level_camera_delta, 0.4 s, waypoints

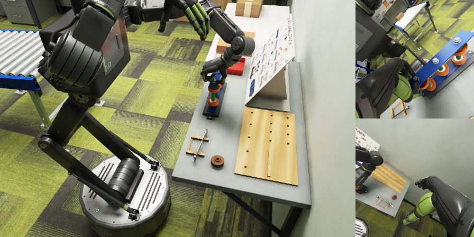R 3 318 706, 0 100 0, 96 0 -27, 96, tips 15 -12 123, 21 106 124, 4 106 125, -13 107 122, -28 104 102. L 123 657 944, 0 100 0, 89 0 -45, 11, tips 18 -28 107, 18 -65 107, 7 -44 72, -10 -40 62, -21 -39 58. Base. Camera 1599, -2 67 75, 100 3 0

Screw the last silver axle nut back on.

R500500501500500500500 L504500500500393500501t500500500i500500500m500500501r500501503l500500502 B500500500
